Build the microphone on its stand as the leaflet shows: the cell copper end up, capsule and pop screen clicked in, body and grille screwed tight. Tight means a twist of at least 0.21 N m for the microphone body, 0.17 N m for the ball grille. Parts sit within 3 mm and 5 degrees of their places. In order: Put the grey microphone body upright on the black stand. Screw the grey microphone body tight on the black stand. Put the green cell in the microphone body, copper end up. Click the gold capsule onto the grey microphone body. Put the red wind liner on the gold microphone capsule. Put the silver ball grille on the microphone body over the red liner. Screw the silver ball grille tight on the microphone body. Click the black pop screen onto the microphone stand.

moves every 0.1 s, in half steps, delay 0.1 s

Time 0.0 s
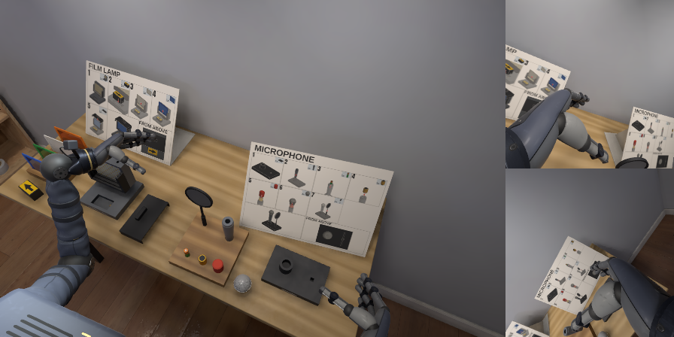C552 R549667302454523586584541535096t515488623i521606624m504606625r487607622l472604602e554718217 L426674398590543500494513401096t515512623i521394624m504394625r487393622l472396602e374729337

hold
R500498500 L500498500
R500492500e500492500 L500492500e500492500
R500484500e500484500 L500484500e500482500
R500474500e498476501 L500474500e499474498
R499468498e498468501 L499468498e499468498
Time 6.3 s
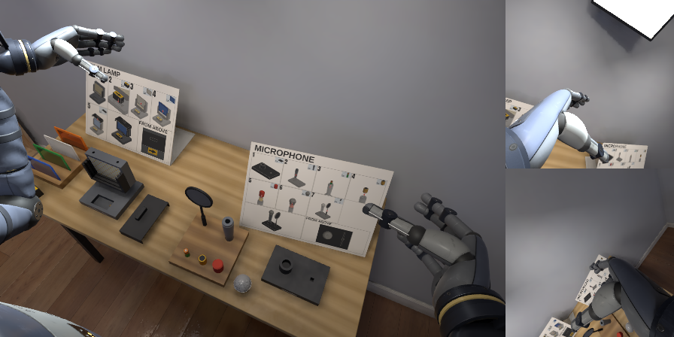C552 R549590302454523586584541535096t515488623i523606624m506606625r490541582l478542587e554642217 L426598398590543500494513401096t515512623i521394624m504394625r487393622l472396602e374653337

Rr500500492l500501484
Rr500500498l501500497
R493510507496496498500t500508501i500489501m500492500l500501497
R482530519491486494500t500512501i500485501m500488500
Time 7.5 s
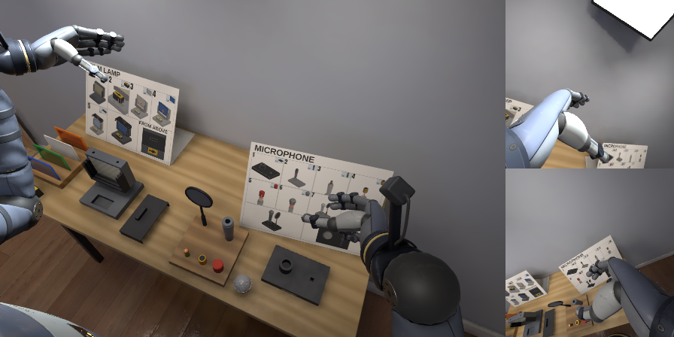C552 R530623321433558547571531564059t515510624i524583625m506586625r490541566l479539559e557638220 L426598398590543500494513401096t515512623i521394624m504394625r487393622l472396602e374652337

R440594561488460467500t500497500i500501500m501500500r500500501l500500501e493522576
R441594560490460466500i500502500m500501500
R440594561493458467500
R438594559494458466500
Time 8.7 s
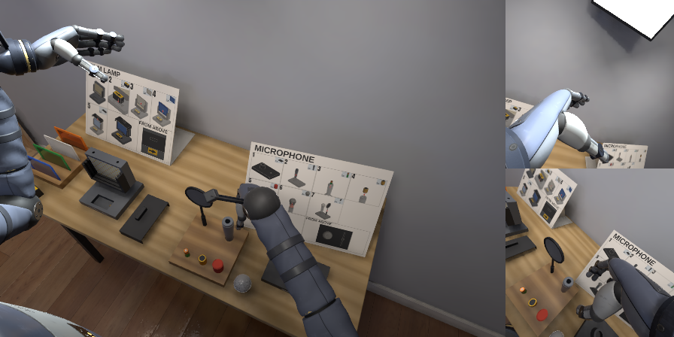C552 R492687357482598494503506600058t515510624i524583625m506583625r490540567l479539560e539652265 L426598398590543500494513401096t515512623i521394624m504394625r487393622l472396602e374652337

R461558535510474479500
R471544526507482486500
R484528515506488491500
R494510506
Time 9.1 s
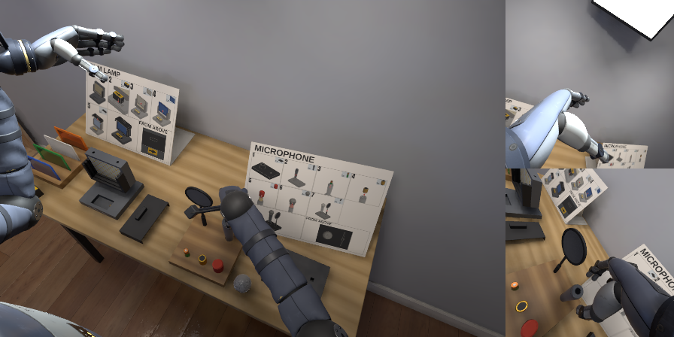C552 R483702365499600499483501598058t515510624i524583625m506583625r490540567l479539559e530655273 L426598398590543500494513401096t515512623i521394624m504394625r487393622l472396602e374652337

R498502501
hold
hold
R498518501
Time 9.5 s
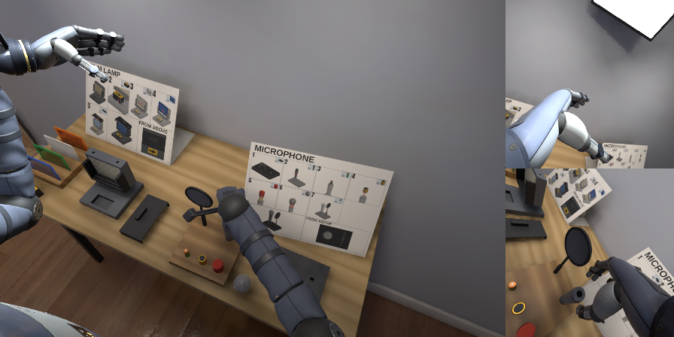C552 R483703365500600500481500598058t515510624i524583625m506583625r490540567l479539559e530655273 L426598398590543500494513401096t515512623i521394624m504394625r487393622l472396602e374652337

R498538501
R497550499
R500550500
R500544500
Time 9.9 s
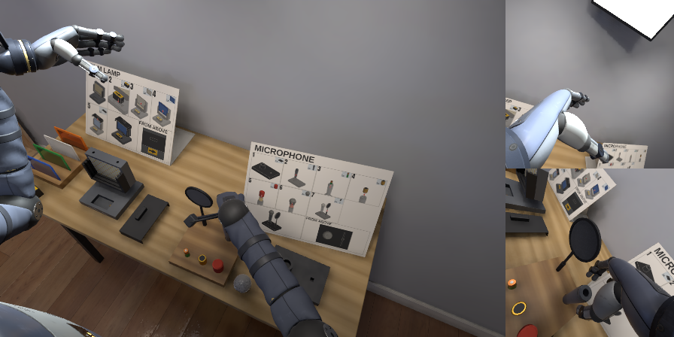C552 R483713365500600500481500598058t515510624i524583625m506583625r490540567l479539559e527657272 L426598398590543500494513401096t515512623i521394624m504394625r487393622l472396602e374652337

R500534500
R500518500
hold
hold
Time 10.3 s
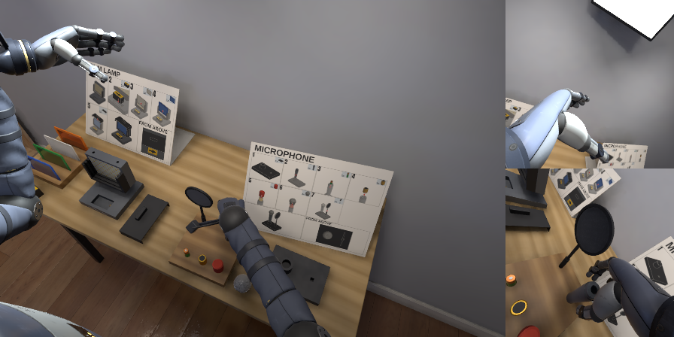C552 R483717366500600500481500598058t515510624i524583625m506583625r490540567l479539559e525658272 L426598398590543500494513401096t515512623i521394624m504394625r487393622l472396602e374652337

Rt500504500i500496500m500496500
R500500500500498500500t500505500i500495500m500495500
Ri500495500m500495500
R502500499500502500500t500504500i500495500m500495500
R502500499500502500500t500504500i500495500m500495500
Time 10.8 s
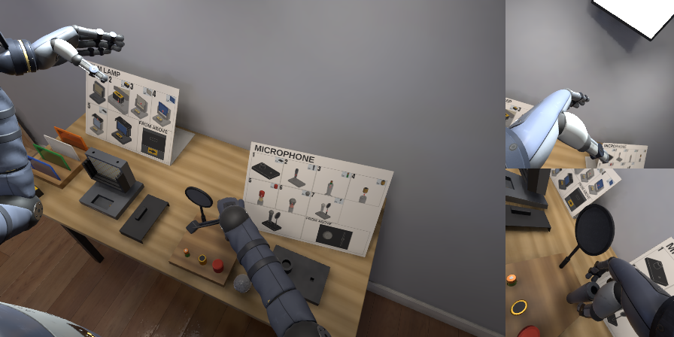C552 R483717366500600500481500598047t515515625i524577625m506577625r490540567l479539559e525658271 L426598398590543500494513401096t515512623i521394624m504394625r487393622l472396602e374652337

R499500498500498500500t500504500i500495500m500495500
R500500500500498500500t500504500i500495500m500495500
R500500500500502500500t500504500i500495500m500495500
Rt500504500i500495500m500495500
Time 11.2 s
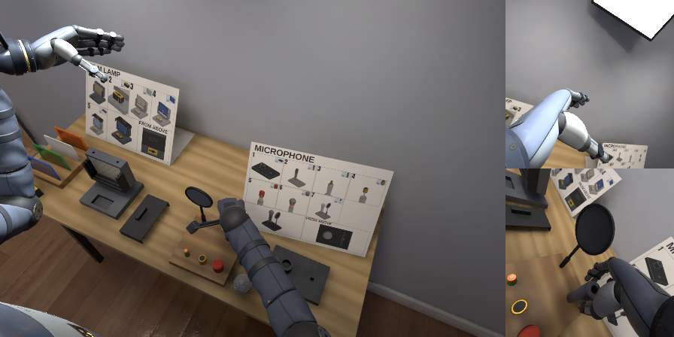C552 R483717365500600500481500598037t515519625i524571625m506572625r490540567l479539559e525658271 L426598398590543500494513401096t515512623i521394624m504394625r487393622l472396602e374652337

Rt500505500i500495500m500495500
Rt500505500i500495500m500495500
Rt499500500i500494500m500500499
Rt500511498i499495499m500495498r500500499
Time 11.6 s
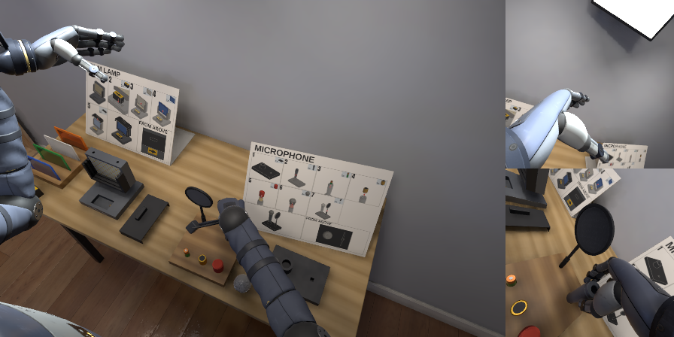C552 R482717365500600500481500598030t515521625i524565626m506568626r490540567l479539559e525658271 L426598398590543500494513401096t515512623i521394624m504394625r487393622l472396602e374652337

Rt502529491i498489496m500487495r500500497l500500498
Rt504536487i498486495m499484494l501500497
Rt504533488i498486495r500500497
Rt503533488i498484494m500482493r500500497l501501498
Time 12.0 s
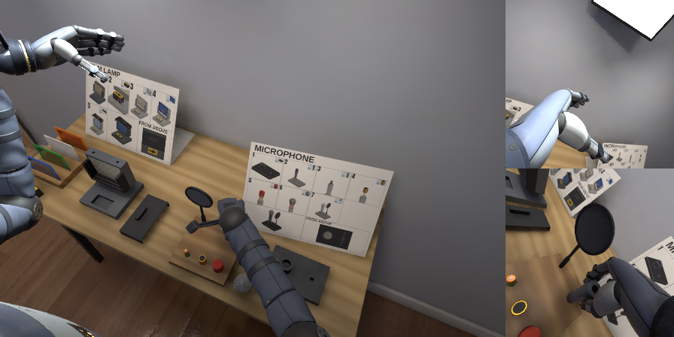C552 R482718365500600500481500598026t515525624i524564625m505568625r490540563l479539557e525658271 L426598398590543500494513401096t515512623i521394624m504394625r487393622l472396602e374652337

R500498500r500500497l500500498
R500488500r500500497l500500498
R500474500e514490503
R500464500i497486495r500500497l500501498
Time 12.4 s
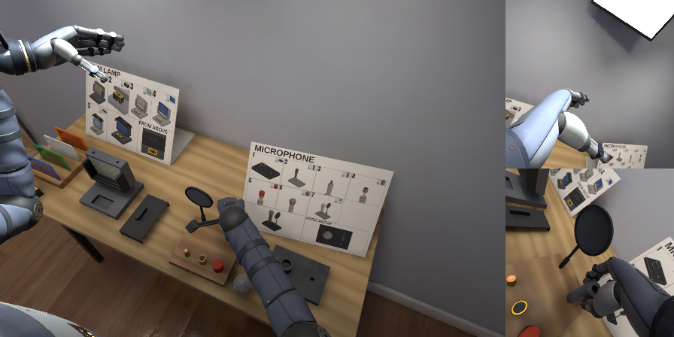C552 R482715365500600500481500598026t515525624i525564625m507568625r491540560l479540554e526657272 L426598398590543500494513401096t515512623i521394624m504394625r487393622l472396602e374652337

R503460498500496500500
R515456490504478499500t505537485i497483494m498479491r499501498l500501498
R532456479509458499500t506540482i496481493m498477490l500501498
R545464470513450498500t506544479i496479492m499475488r500501499
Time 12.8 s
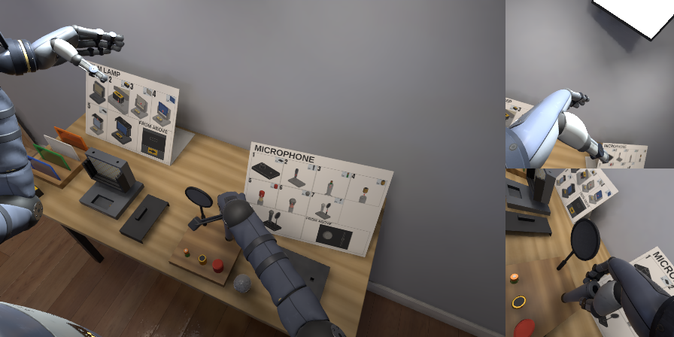C552 R485707364501600502470498595025t515525624i525563625m506567625r490541558l479541552e531655271 L425598398590543500494513401096t515512623i521394624m504394625r487393622l472396602e374652337

R552474466515448497500r500501499l500501499
R555484464511446495500
R558486465507444493500i495481492r500501499
R559486466503444493500t509545478r500502499
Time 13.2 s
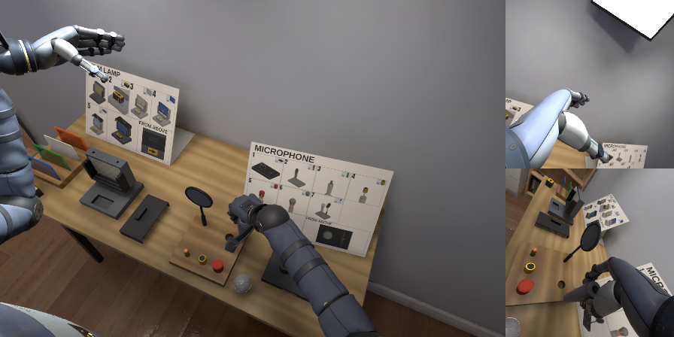C552 R497702356501599513432492572025t513524624i525562625m512567625r490542556l478542551e549642264 L426598398590543500494513401096t515512623i521394624m504394625r487393622l472396602e374652337

R559488466500446493500
R559490466499446491500
R559490466496444491500
R559488466493444493500
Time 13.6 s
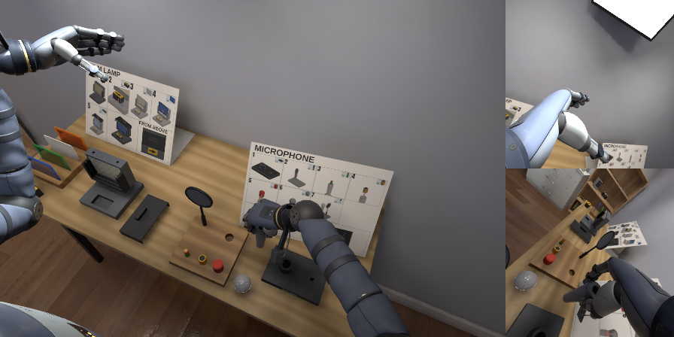C552 R509700350502599513410496544025t515524624i524562625m511567625r490543556l478542551e554636263 L426598398590543500494513401096t515512623i521394624m504394625r487393622l472396602e374652337

R559490469488446496500
R557498470484448498500t509545478m494475487
R555502471483448499500
R542510477487456502500
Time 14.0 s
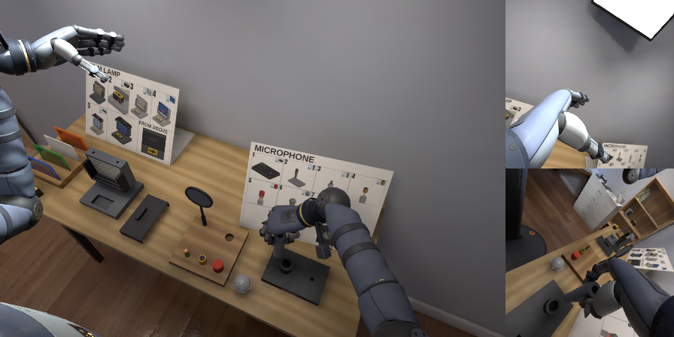C552 R522699342500600504400500500025t518524625i524563625m511566625r490543556l478542551e554632268 L426598398590543500494513401096t515512623i521394624m504394625r487393622l472396602e374652337

R528518484491466501500
R512514490496480501500
R505506497499492498500t498523487i498484493m498493499
Rt498518490i498481493m500499504
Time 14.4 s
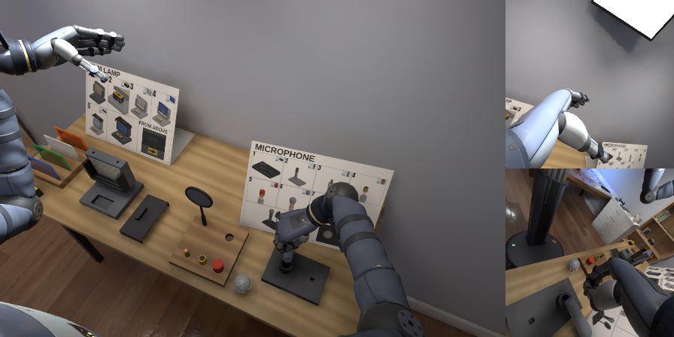C552 R526702340499600501401499484000t522551616i522557623m505543613r490543556l478542551e552632272 L426598398590543500494513401096t515512623i521394624m504394625r487393622l472396602e374652337

R499498498500500500500t493486508i502502502m501511511r500497510l501497509
Rt494487508i501500501m501508509
R500500500t495490507i499497501
Rt497498503m500501502
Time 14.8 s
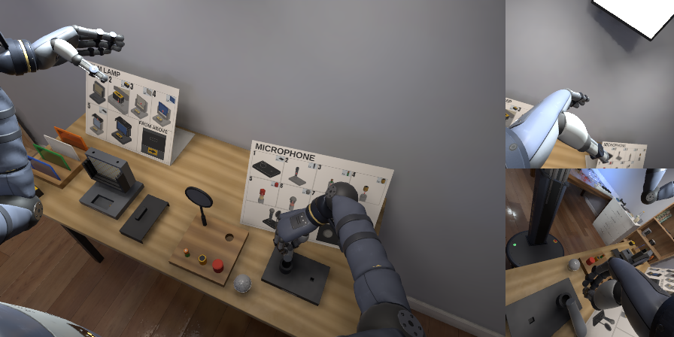C552 R526702340499600501401499483000t516540624i524557625m506551625r490540565l479539559e552632272 L426598398590543500494513401096t515512623i521394624m504394625r487393622l472396602e374652337

Rt499503500i500496500
Rt500504499i499496499m500498499
Rt502521491i498490496m499489494r500500498l500500498 Li499500500m500508500r500503501
Rt505535481i496484492m498482489r500500497l500500497 Li497500500m500530494r500525500l501510505
Rt506540474i495481490m497480487r500500497l501500497 Li495500500m501552474r501555484l504540505
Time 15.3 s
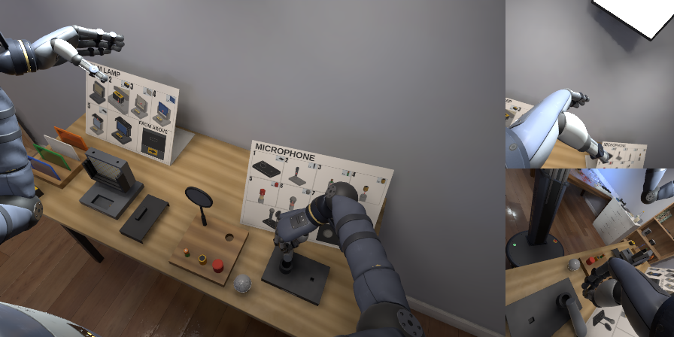C552 R526702340499600501401499483000t515544624i524552625m506550625r490540565l479539559e552632272 L426598398590543500494513401096t515512623i521394624m504396625r487394622l472396602e374652337

Rr500500497l501501497 Li495500500m502550454r502557458l507562483
Rr500500497 Lm502528459r502535448l506550456
Rm498482488r500500497l500500498 Lm501508477r501511468l503522457
Ri494481490r500500497l500500498 Lr501502489l500501478
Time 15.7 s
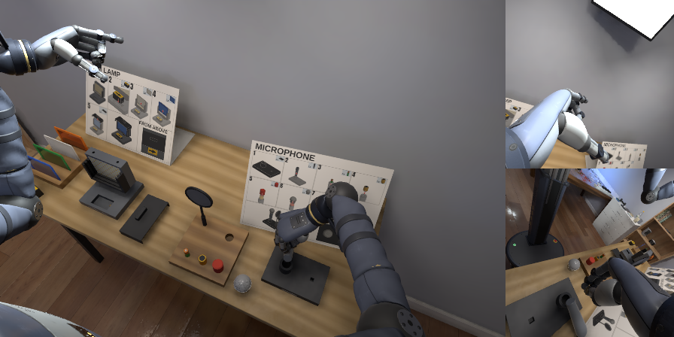C552 R526702340499600501401499483000t516549622i524551624m506548624r490540561l479540555e552632272 L426598398590543500494513401072t515512623i515395624m506455582r489459581l478460585e374652337

Rl500500498 Lm500500498r501500498l500499494
Rr500501498l500501498 Lr500500498l501500498
Rl500501498 Lr500500496l500500497
Rt505527481m499490494r499501498 Lr500500498l500500498
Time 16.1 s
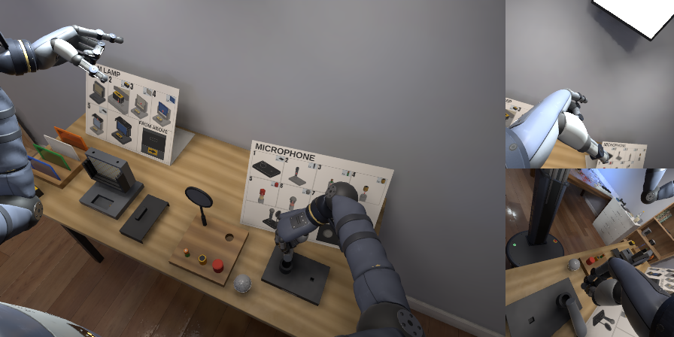C552 R526702340499600501401499483000t516555619i524550624m505541620r490540558l479540553e552632272 L426598398590543500494513401072t515512623i515395624m506456575r490460570l479462562e374652337

Rm499491494r499501499l500501499 Lr500500498
Ll500500499
Rr500502499
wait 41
R500472500 L519516492500508507500t500497501i500508502
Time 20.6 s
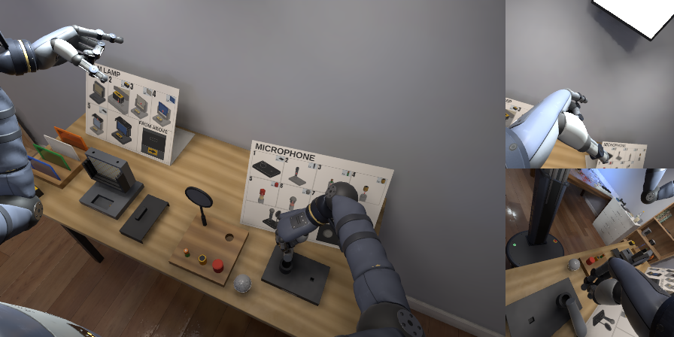C552 R526702340499600501401499483000t515556619i524549624m505540619r490543556l478542551e552632272 L426598398590543500494513401072t515512623i515395624m506456575r490460566l478461560e374652337

R500444500498504501500t503514491i497492496m500501499r500499502l500500501 L541536485501518516500t500489502i500517502
R504430502493524500500t500484503i500511501m501520505r500496504l501497503 L562554478503526527500t500489501i500516501
R505432504487546499500t500466506i500529502m501538506r500498508l501498505 L575568472505532533500t500488500i500511500
R505432508484556501500t499460506m501535507r500499505l500499504 L583574470507536533500t500491500i500503500
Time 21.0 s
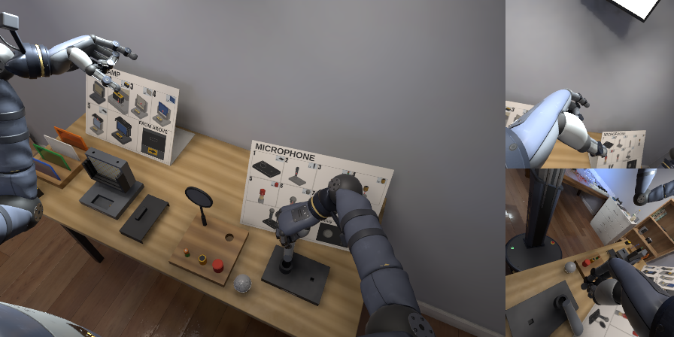C552 R526690340500600497400499496000t516555618i525555624m505544618r490540559l479540553e557628269 L436607394582556487477512403052t515501625i515412626m506456575r490460566l478461560e374652337

R508432509483556504500t498464505i499520501r500500503l500500503e525470479 L586578468510536534500t500489500i500505500
R510432512484558505500i499508500m500510501r500500502 L588578466515536533500t500496500i500505500m500500499r500500499
R510432512483558506500r500500502l500500502 L588578466516538532500t501483499i502520498m500500497r500500498l501499498
R509432511484558508500m500503500r500500502 L590578465518538531500t500497500i500501500m500501500r500499500l500499500
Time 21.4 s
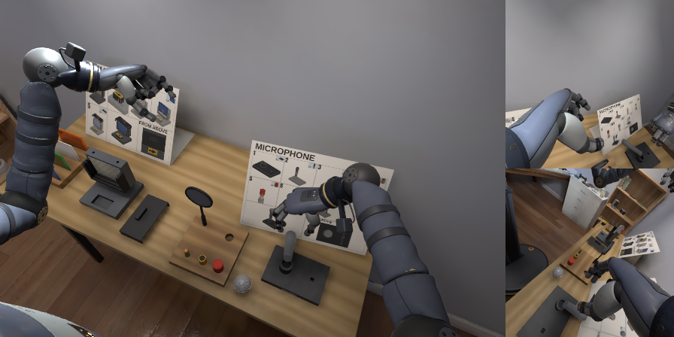C552 R528677341495599487406499533050t515514625i524580626m506578625r490540564l478539557e561623265 L451623388563574474452510413040t515491625i515417626m506456574r490460566l478461560e377652338

R511432510485558510500l500500502 L589578464520536530500m500500501l500500501e544498505
R513434508488558510500r500500501l501500501 L589578464523536528500r500500501
R513432508489556512500 L587580462525536527500
R512434507490556514500 L587580462528536525500
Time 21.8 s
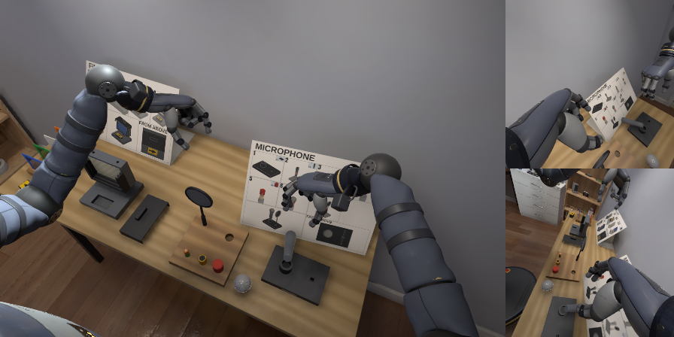C552 R530660344479596482432500574054t515512625i524581626m506581625r490540566l479539559e566616258 L472644379532591473425507435036t515488625i515419626m506456574r490460566l478461560e389651340

R511434510491558515500e518470465 L587580462529536522500
R512434507492558517500 L586580460529536519500e547496498
R512432507494558516500 L586580460533538517500e539488505
R512432507497558517500 L585582459533538514500e543490500
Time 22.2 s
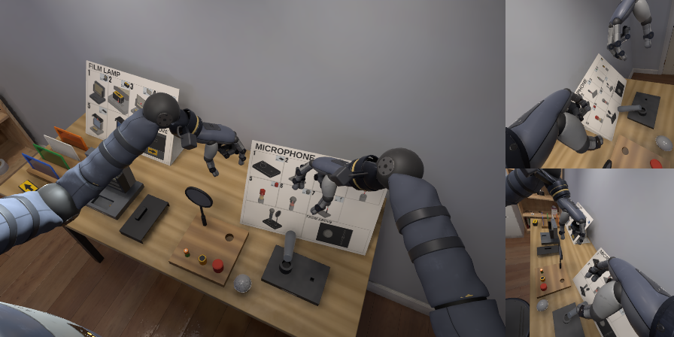C552 R532645346461591488470500595054t515512625i524581626m506581625r490540566l479539559e569610250 L491662371510599488409504460036t515488625i515418626m506456574r490460566l478461560e399649340

R510432505498556518500 L584582460534536511500
R509434503499556517500 L585582459536536508500
R509436503502556518500 L584582460537536505500
R507444503503548515500 L581580459535536503500
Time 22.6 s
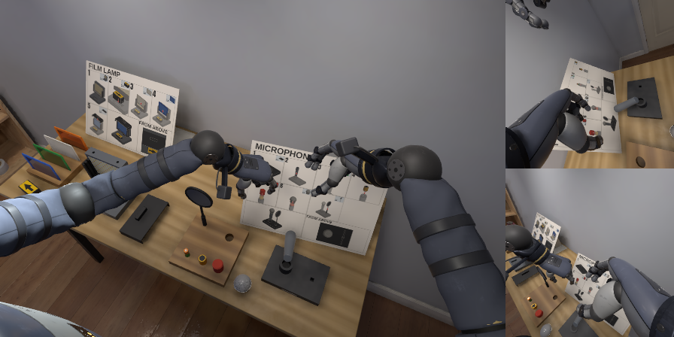C552 R534630348449586507513500599054t515512625i524581626m506581625r490540566l479539559e571604242 L509680364500599512401502488036t515488625i515418626m506456574r490460566l478461560e411649337

R504456502502538511500 L578578459534534501500e552496478
R502476503502522506500 L570570464531530499500e547482491
L556558473526526495500e538476499
L543544482518520495500e529480500
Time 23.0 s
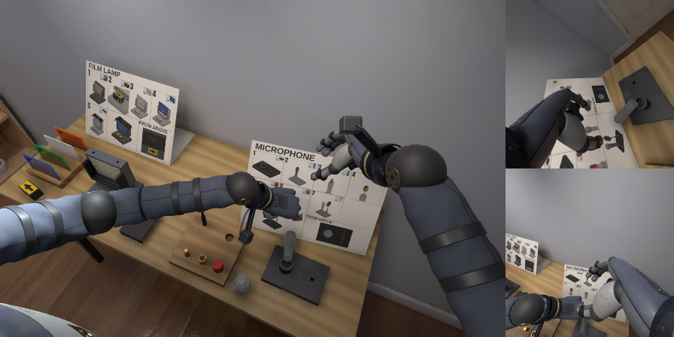C552 R535622349447582521535500594054t515512625i524581626m506581625r490540566l479539559e572602240 L525696356504593536401499513036t515488625i515418626m506456574r490460566l478461560e422646334

L529532486512514497500e523484499
L514516493507508496500e512492500
L505502497e503498501
hold
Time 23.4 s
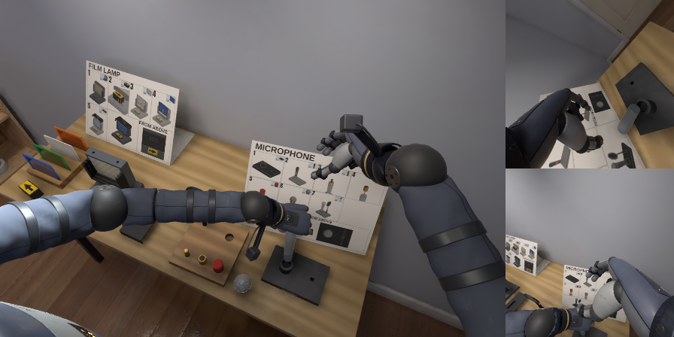C552 R535623349446582520535500594054t515512625i524581626m506581625r490540566l479539559e572602240 L531702354509590543403500522036t515488625i515418626m506456574r490460566l478461560e425644334

hold
hold
R500510500e500508500 L500510500e500510500
R500526500e500524500 L500526500e502526499
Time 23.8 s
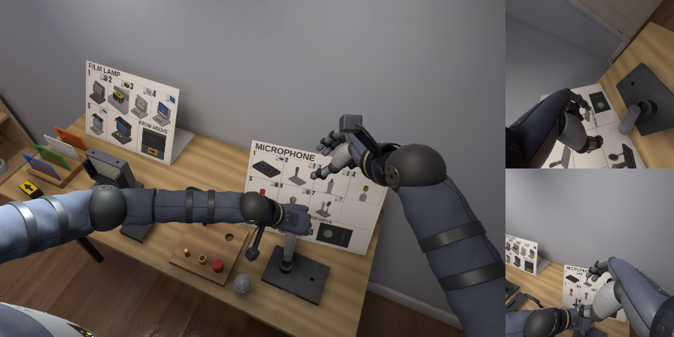C552 R535623349446582520535500594054t515512625i524581626m506581625r490540566l479539559e572603240 L531702354510590543403500522036t515488625i515418626m506456574r490460566l478461560e425644334

R500540500e500536500 L500542500e502538499
R500548500e501542497 L500548500e503542498
R500548500e501542497 L500548500e502542496
R500540500e500540500 L500540500e502540499
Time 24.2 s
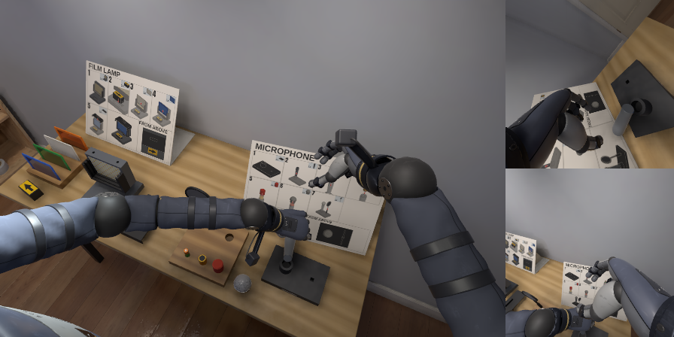C552 R535631349446582520535500594054t515512625i524581626m506581625r490540566l479539559e572609240 L531710354510590543403500522036t515488625i515418626m506456574r490460566l478461560e425651334

R499536498e500538500 L500536500e501538502
R497528499e501536502 L498528501e499536506
R498516501e499526503 L498516501e499526506
Le499510503
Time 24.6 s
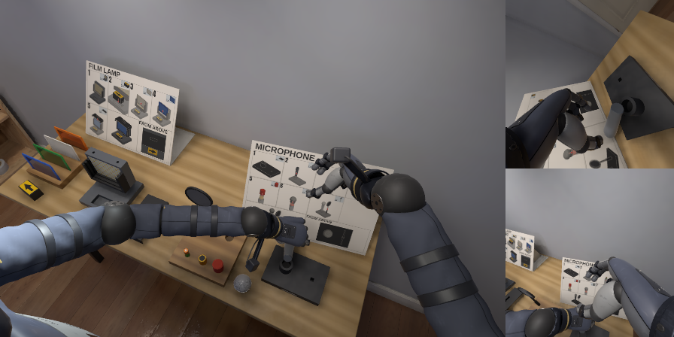C552 R535639349446582520535500594054t515512625i524581626m506581625r490540566l479539559e572618239 L531718354510590543403500522036t515488625i515418626m506456574r490460566l478461560e425659334

hold
R499500498 L499500498
hold
hold
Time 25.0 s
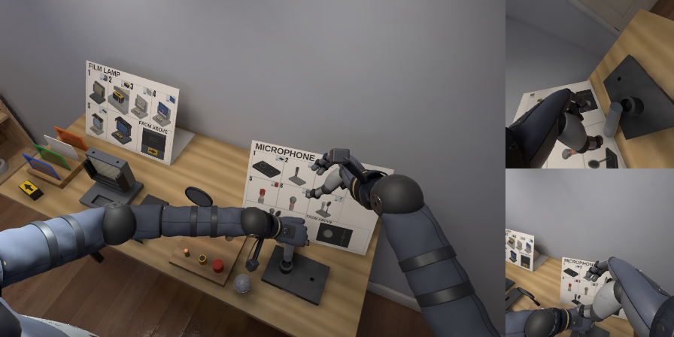C552 R535640349446582520535500594054t515512625i524581626m506581625r490540566l479539559e572619240 L531719354510590543403501522036t515488625i515418626m506456574r490460566l478461560e425661334

L500516500
L500536500e510494501
L500548500499498503500e516488499
L499550503e519492492
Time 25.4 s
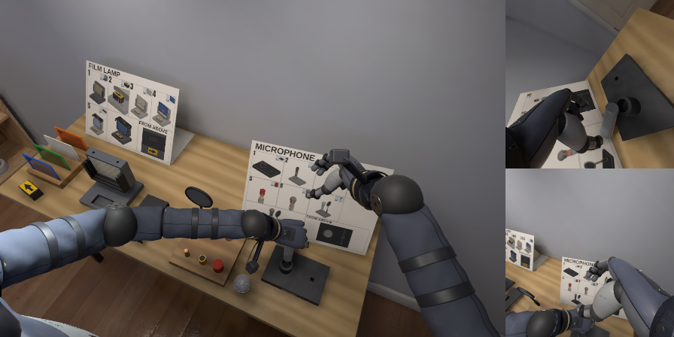C552 R535640349446582520535500594054t515512625i524581626m506581625r490540566l479539559e572619240 L531724354510590543402500522036t515488625i515418626m506456574r490460566l478461560e427660334

L500544500500500500500e516500487
L500534500
L499520498
L499508498
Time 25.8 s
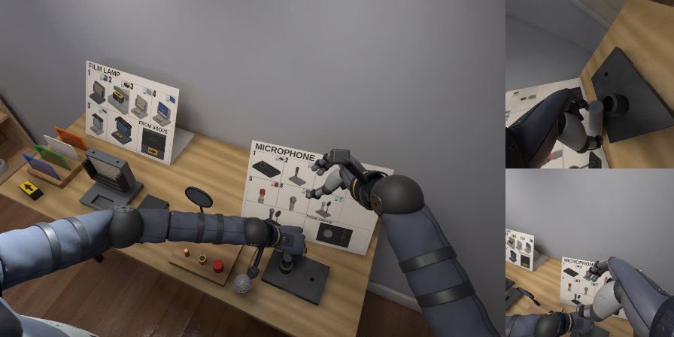C552 R535640349446582520535500594054t515512625i524581626m506581625r490540566l479539559e572619240 L531732355509590543402499522036t515488625i515418626m506456574r490460566l478461560e430660331

L498502501
hold
Lt500496500i500502500
Lt500493500i500505500
hold
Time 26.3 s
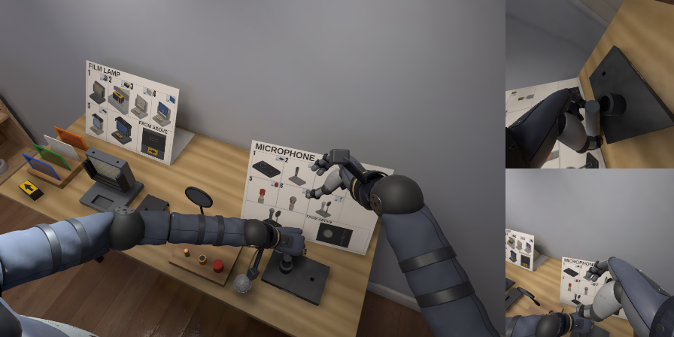C552 R535640349446582520535500594054t515512625i524581626m506581625r490540566l479539559e572619240 L531733354509590543402499522033t515486625i515419626m506456574r490460566l478461560e430660331

Lt500496500i500505500
Lt500496500i500505500
Lt500496500i500506500
Lt500496500i500506500
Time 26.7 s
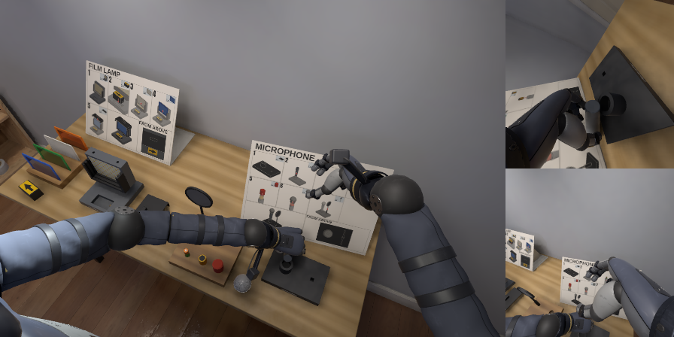C552 R535640349446582520535500594054t515512625i524581626m506581625r490540566l479539559e572619240 L531733354509590543402499522024t515480625i515426626m506456574r490460566l478461560e430660331

Lt500495500i500506500
Lt500495500i500506500
Lt500495500i500506500
Lt500499500i500506500
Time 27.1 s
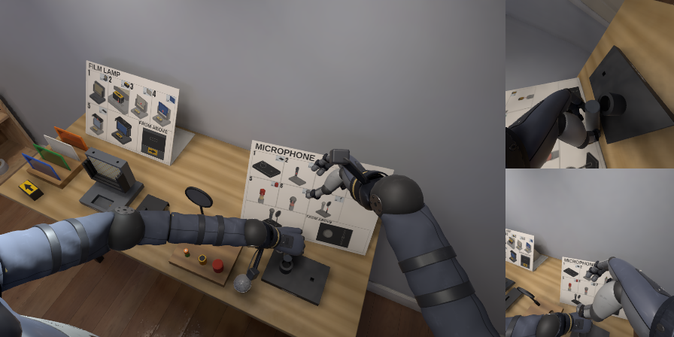C552 R535640349446582520535500594054t515512625i524581626m506581625r490540566l479539559e572619240 L531733354509590543402499522016t515476625i515432626m506456574r490460566l478461560e430660331

Lt500490497i501510497m500500499r500500499l500500499
Lt501478493i503521492m500500497r500500497l501500497
Lt503467488i505529487
Lt503468488m500500497r500500497l501499497
